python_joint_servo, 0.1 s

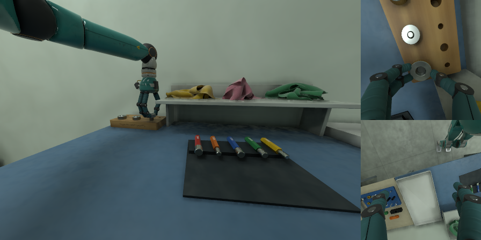R joints 145 21 78 88 53 115 -3, 332 -464 1255, 0 0 -100, 0 100 0, 126, tips 0 -75 146, 12 74 147, -12 74 147. L joints 100 67 -78 64 -82 86 12, 609 366 918, 0 0 -100, 99 -13 0, 34, tips 0 27 145, 12 -26 147, -12 -22 146. Torso joints 432. Base. Head 24 14. Camera 188 38 1018, 88 40 -25, 41 -91 0
right.servo_j([2.538, 0.366, 1.362, 1.531, 0.920, 2.006, -0.049])
right.gripper.move(0.126)
right.move_thumb(0.000, -0.075, 0.146)
right.move_index(0.012, 0.074, 0.147)
right.move_middle(-0.012, 0.074, 0.147)
left.servo_j([1.745, 1.161, -1.364, 1.121, -1.436, 1.509, 0.211])
left.gripper.move(0.034)
left.move_thumb(0.000, 0.027, 0.145)
left.move_index(0.012, -0.026, 0.147)
left.move_middle(-0.012, -0.022, 0.146)
torso.move(0.432)
base.move(0.000, 0.000, 0.000)
head.move(0.420, 0.248)

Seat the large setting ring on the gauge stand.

left.servo_j([1.749, 1.151, -1.364, 1.110, -1.437, 1.512, 0.211])
left.gripper.move(0.019)
left.move_thumb(0.000, 0.006, 0.138)
left.move_index(0.012, -0.008, 0.141)
left.move_middle(-0.012, -0.008, 0.142)
